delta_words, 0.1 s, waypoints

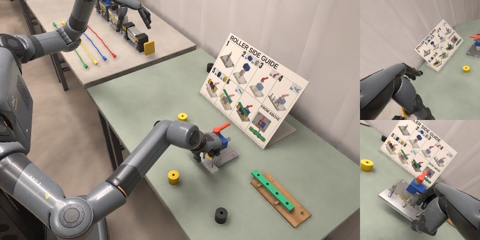R 87 802 656, 0 100 5, 82 -3 57, 37, tips 16 17 123, 26 71 124, 6 70 124, -13 42 59. L -184 554 1097, 0 100 0, -95 0 -30, 96, tips 17 13 122, 29 -106 123, 6 -107 125, -18 -107 121. Base. Camera 892, 0 70 72, 100 0 0

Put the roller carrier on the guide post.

R left 1 up 10 tipaway 0 open 11t501497499i502512500m500507500r500499504 L away 1
